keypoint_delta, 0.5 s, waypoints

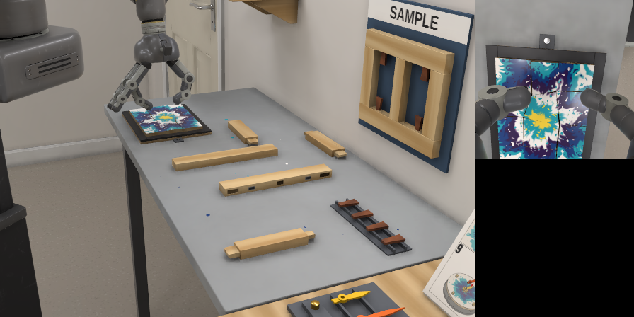R -189 452 1383, 10 98 -17, -92 3 -39, 53, tips 0 -38 162, 30 125 156, 0 39 167, -30 125 157. Base. Camera 1355, 0 40 92, 100 0 0

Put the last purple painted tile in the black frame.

R467459437587479611412524540t500448514i500500500m500549511r500500501 B500500500
